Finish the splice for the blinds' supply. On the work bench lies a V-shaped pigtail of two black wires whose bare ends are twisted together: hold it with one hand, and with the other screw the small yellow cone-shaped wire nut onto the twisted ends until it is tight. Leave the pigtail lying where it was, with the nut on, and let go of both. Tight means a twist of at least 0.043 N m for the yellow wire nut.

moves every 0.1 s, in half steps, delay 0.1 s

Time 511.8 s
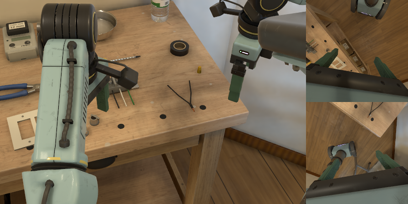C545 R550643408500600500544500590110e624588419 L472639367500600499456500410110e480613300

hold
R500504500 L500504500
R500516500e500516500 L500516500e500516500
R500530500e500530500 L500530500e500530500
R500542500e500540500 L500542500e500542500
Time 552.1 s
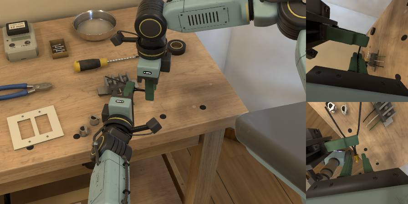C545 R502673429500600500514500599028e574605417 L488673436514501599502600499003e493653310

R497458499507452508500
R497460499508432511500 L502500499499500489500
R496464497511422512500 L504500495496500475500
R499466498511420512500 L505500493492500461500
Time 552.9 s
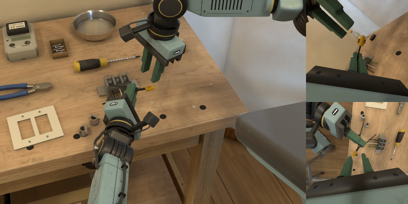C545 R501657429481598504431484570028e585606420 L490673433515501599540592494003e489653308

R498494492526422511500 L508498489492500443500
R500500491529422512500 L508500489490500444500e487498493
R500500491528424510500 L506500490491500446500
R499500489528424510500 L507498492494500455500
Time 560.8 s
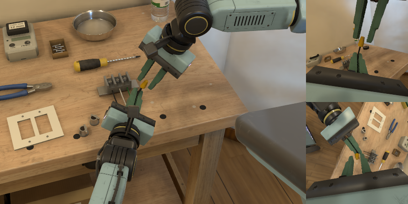C545 R499660425457590506418458539021e597615424 L492673430514500599589544487003e484655303

R501500502546404493500
R500500500546404493500
R499500498545404494500
R500500500543408495500
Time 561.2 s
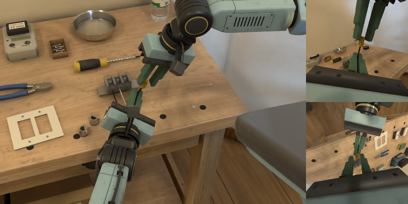C545 R499660425457590506420465452021e596617426 L492673429514500599589544487003e484655303

R500500500536426494500
R500500500528446496479
R500500500513472500500
hold
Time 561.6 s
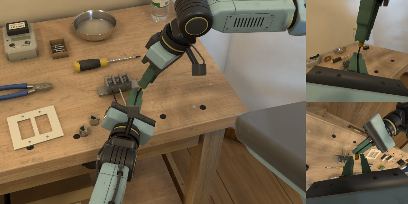C545 R499660425457590506452483414019e596617426 L492673430514500599589544487003e484655303

hold
hold
hold
hold
R500500500480542502500e498502501
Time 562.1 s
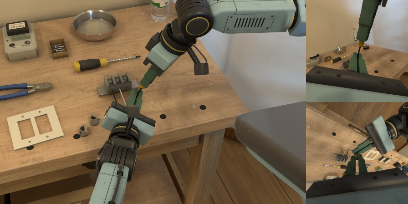C545 R499660425456590506455483412010e597618426 L492673430514500599589544487003e484655303

R500500500462584505500
R500502500454598507500
R500502500454598507500
R500502500453598505500
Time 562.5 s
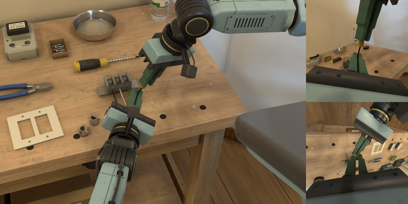C545 R499660425456590506421465450010e597617426 L492673430514500599589544487003e484655303

R500500500451600506500
R501500502452600508500e501496497
R501502502454600507500
R500502500453600505500
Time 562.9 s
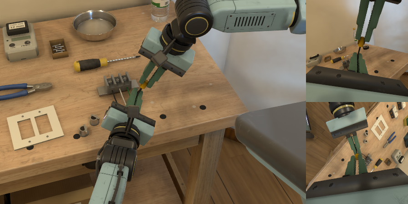C545 R499660425456590505415457530010e597615425 L492673430514500599589544487003e484655303

R500500500453598505500
R500500500454598507500
R501502502454600507500e501494497
R500502500454600507500
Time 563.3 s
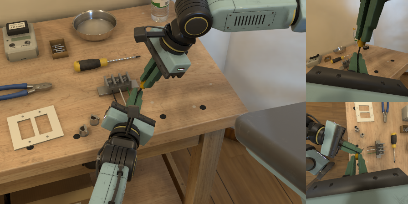C545 R499660425456590506464477591010e597613424 L492673430514500599589544487003e484655303

R500502500454600507500
R500500500454598507500
R501500502452598508500
R501502502452600508500
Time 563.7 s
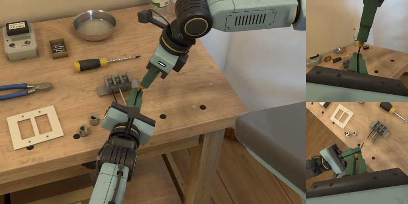C545 R499660425457590506537512592010e597611423 L492673430514500599589544487003e484655303

R501502502453600505500
R500500500453600505500
R500500500454600507500
R501500502454598507500e501488493
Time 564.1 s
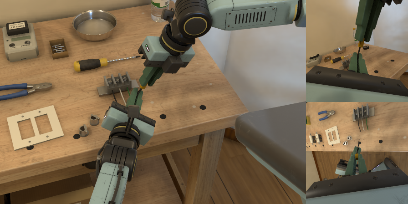C545 R498660425457590506588541523009e596606420 L492673430514500599589544487003e484655303

R501502502454596507500
R501502502463580507500
R500500500472560504500
R500500500476552502500
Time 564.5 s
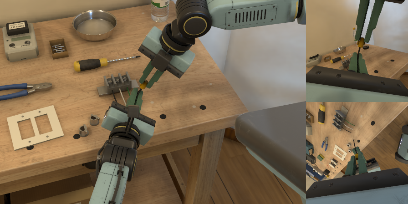C545 R499661425456590505581542460010e597604419 L492673430514500599589544487003e484655303

R500500500477550503500
R500500500477550503500
R500500500477546503500
R498500501486528503500
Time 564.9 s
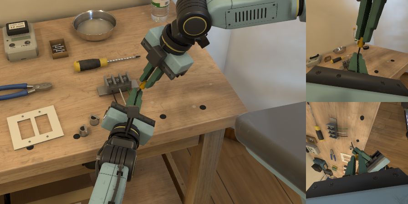C545 R499661425457590506558532425010e596601417 L492673430514500599589544487003e484655303

R500500500496510502500
R500500500
hold
R498500501500500500517
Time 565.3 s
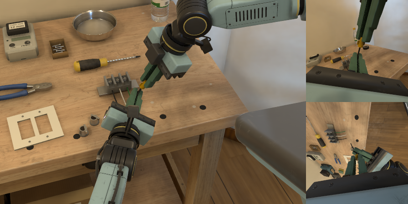C545 R499661425457590506548528417009e596600416 L492673429514500599589544487003e484655303

hold
hold
hold
R502498499
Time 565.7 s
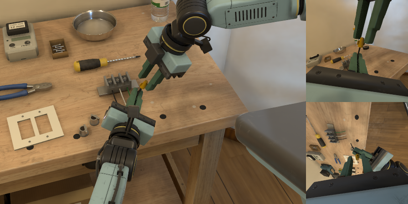C545 R498661425457590506548528417026e596600416 L492673430514500599589544487003e484655303

R506488499
R510480497500494500500
R504482495507466501500
R500492496513434500500 L500500500501500502500
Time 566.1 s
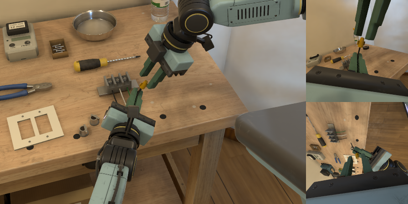C545 R500658424456590505549529418026e597600416 L492673430514500599589544487003e484655303

R496500497516418500500 L500500500502500512500
R495502496514414501500 L500500500504500528500
R494504494516414500500 L500500500507500542500e502492504
R495504496517414502500 L500500500508500553500
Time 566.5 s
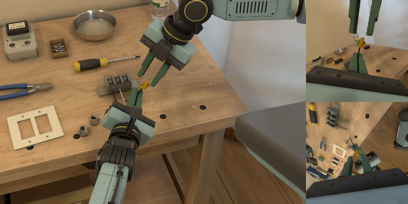C545 R499657424457590490584536460026e597608421 L492673430514500599584553488003e483656303

R498506496518414499500 L500500500509500559500
R499510498519414497500 L500500500509500559500
R499514498523416492500 L500498500509500559500
R500520500527418490500 L500500500509500559500
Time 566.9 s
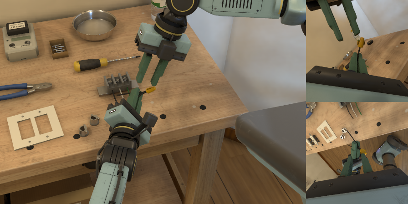C545 R499658423468592478590537524026e590611423 L492673430514500599554583492003e484655303

R501522502530418488500 L500500500508500557500
R500522504529418486500 L500500500509500554500
R499522507529418486500 L499500498508500544500e499496503
R499522507527422487500 L499500498506500531500
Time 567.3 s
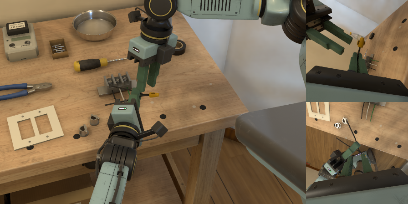C545 R499663423488598484560519578026e579610421 L492673430515501599514599497003e484656303

R500516504522438490500 L500498500502500517500
R499510503517456493500 L500500500
R499504503509476495500
hold
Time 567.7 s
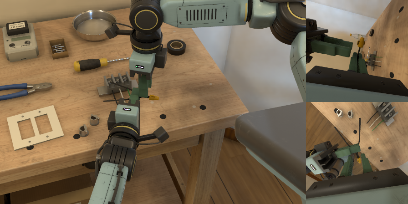C545 R499667425500600499518501598026e573609419 L492673429515501599499600500003e483656303

hold
hold
R499514498499502503500
R501526497
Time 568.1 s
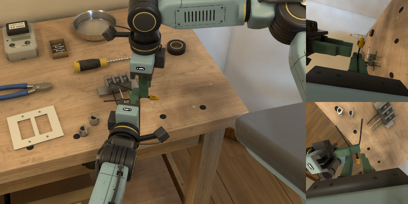C545 R498667425500600500514500599026e572609419 L492673429515501599499600500003e483656303

R503530501
R501524502
R500514500
hold
